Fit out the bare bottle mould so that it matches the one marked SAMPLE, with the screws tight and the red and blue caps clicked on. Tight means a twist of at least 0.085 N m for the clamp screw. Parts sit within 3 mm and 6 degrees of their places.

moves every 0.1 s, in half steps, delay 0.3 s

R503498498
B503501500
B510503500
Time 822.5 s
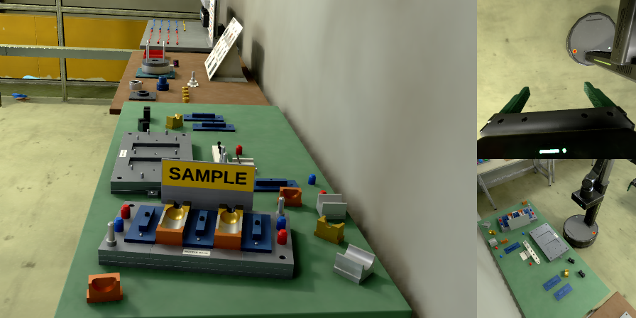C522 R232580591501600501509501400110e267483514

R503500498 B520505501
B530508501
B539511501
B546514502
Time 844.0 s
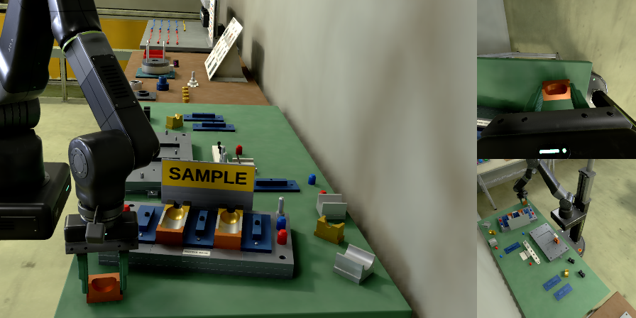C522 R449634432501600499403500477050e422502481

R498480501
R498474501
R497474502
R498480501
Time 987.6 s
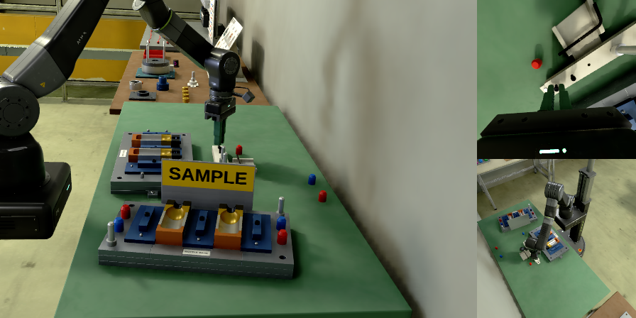C522 R491630605501600500460500409009e430508575

R499486498
R499474498
R497468499
R498470501
R500480500
hold
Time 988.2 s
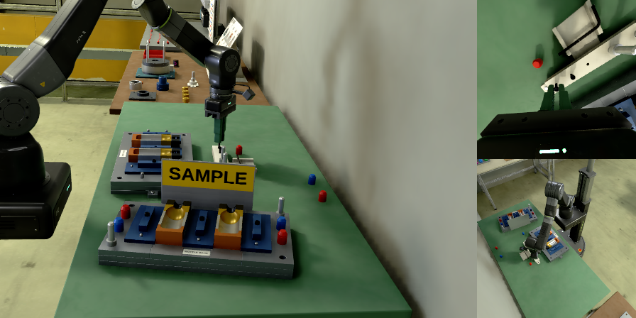C522 R491627605501600500460501409009e429507574

hold
hold
hold
hold
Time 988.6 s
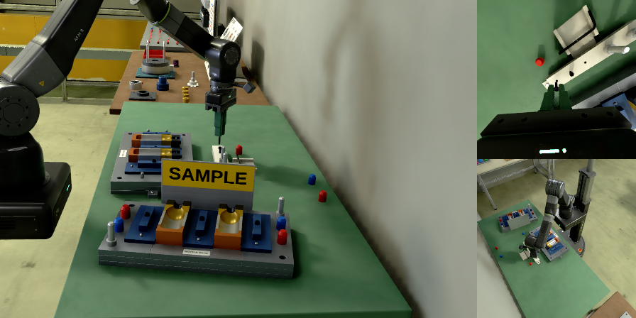C522 R491623605501600500460501409009e428506573

R496498497
hold
R498496497
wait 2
R493486495500490500500
R487474489500476500500
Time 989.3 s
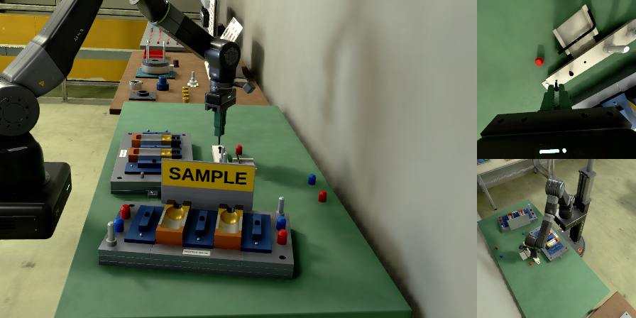C522 R491623605501600500460500409009e428506573

R477468483500456500500
R469470478500438500500
R462474473500422500500
R456478470498412501500
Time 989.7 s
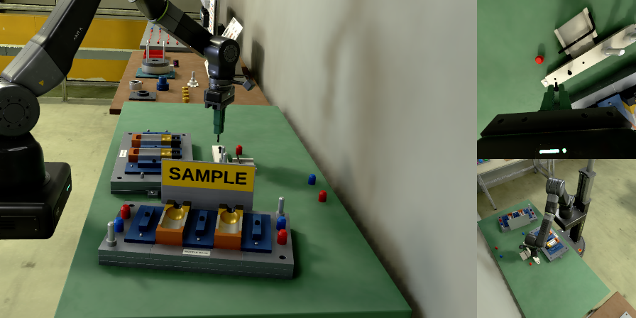C522 R490621604501600500467500405009e426504571

R455482468498408501500
R456486470500408500500
R456490470500408500500
R456492470498406501500
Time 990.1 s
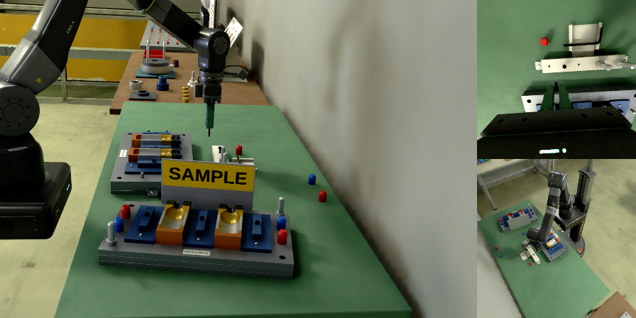C522 R482615598501600500522500402009e420497566

R456494470500406500500
R456494470500406500500
R453496469499406498500
R454496471499408498500
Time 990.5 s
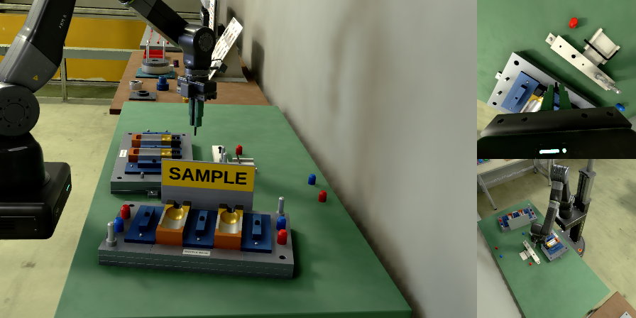C522 R474613592500600500579500439009e413492562

R454496471500408500500
R456500470500406500500
R456504470500408500500
R456508474500414500500
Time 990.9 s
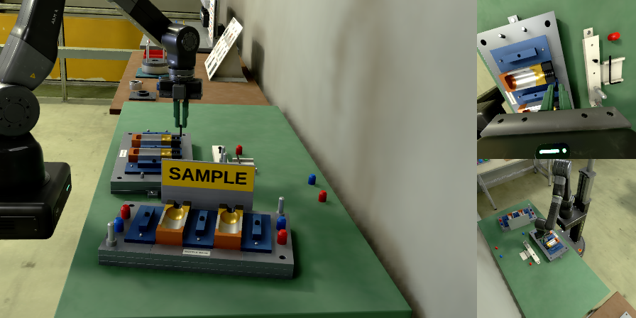C522 R464613586501600500600499503009e406488556

R462510478500424500500
R469510481500438500500
R478510485500456500500
R484508488500470500500
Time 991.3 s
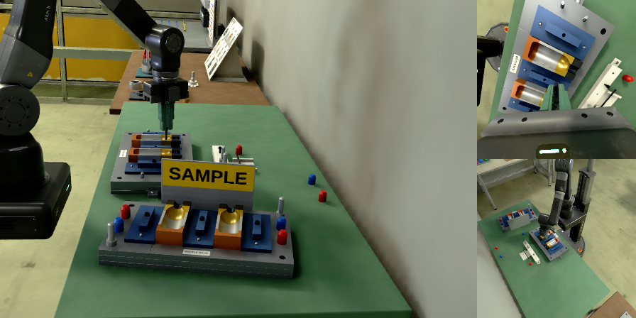C522 R455614580501600501576499565009e400485552

R492504493500484500500
hold
hold
hold
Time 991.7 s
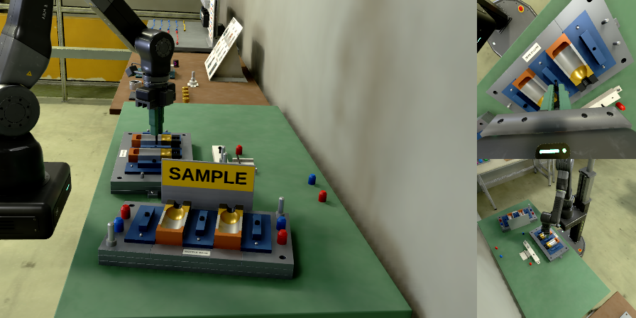C522 R450616577500600501548499588009e398484551

hold
R500502500502500499500
R503504501
R500506500
R498508501
R497508499
